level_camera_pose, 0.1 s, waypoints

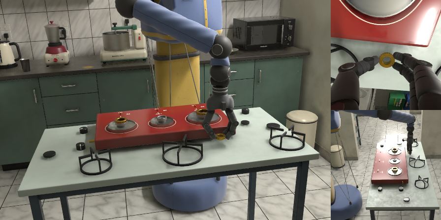R 198 582 1268, 0 100 0, 98 0 20, 34, tips 0 -29 176, 15 28 178, -15 29 178. Base. Camera 632, -2 34 94, 100 5 0
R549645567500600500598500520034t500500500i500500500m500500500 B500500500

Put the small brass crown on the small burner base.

R549638567500600500598500520020t500511497i500492498m500490498
